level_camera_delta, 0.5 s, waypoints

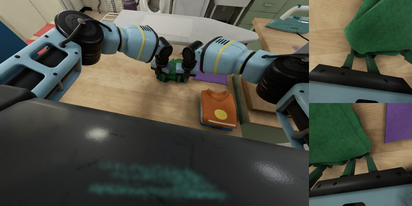R 172 510 415, 1 100 4, 100 0 -10, 30. L 39 509 437, 1 100 3, 86 1 -51, 34. Base. Head 11 63. Camera 1325, 0 89 46, 100 0 0

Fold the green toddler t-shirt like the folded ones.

R500501500500500500493 L499502501501500500494 B500500500 E501500
